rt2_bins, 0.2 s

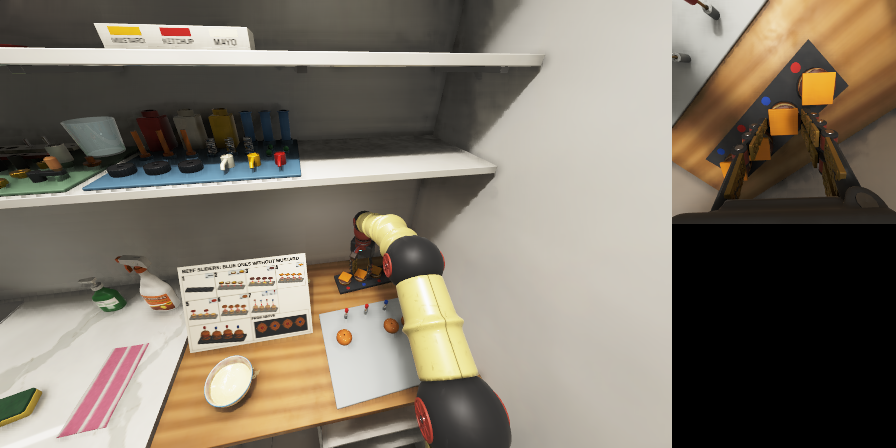R 772 48 57, 4 -3 -100, 51 86 0, 56. Base. Camera 69 189 807, 82 -3 -57, -4 -100 0

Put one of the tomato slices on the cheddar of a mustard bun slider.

0 128 128 128 128 128 128 146 128 128 128
